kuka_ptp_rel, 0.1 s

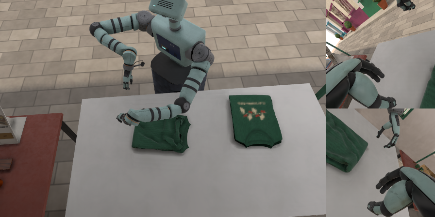R joints 92 55 -75 132 82 -93 110, 427 -51 162, -1 0 -100, 94 35 0, 29, tips 13 19 104, 18 60 105, 3 60 105. L joints 70 30 -23 64 109 -106 -13, 617 114 149, 0 0 -100, -21 98 0, 45, tips 12 -11 104, 18 -68 106, 4 -68 106. Torso joints 216. Base. Camera 858 682 1284, -35 -36 -87, -67 74 -4

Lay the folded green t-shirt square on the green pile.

R: PTP_REL {A1 0.24, A2 -0.99, A3 -0.38, A4 -0.79, A5 0.04, A6 -0.58, A7 1.41}
R: GRIP(29.7)
R: SET_thumb({thumb_x 0.0, thumb_y -2.0, thumb_z 0.0})
R: SET_index({index_x 0.0, index_y 2.0, index_z 0.0})
R: SET_middle({middle_x 0.0, middle_y 1.9, middle_z 0.4})
L: PTP_REL {A1 -0.12, A2 0.14, A3 -0.07, A4 -0.03, A5 -0.38, A6 0.26, A7 0.41}
L: GRIP(45.2)
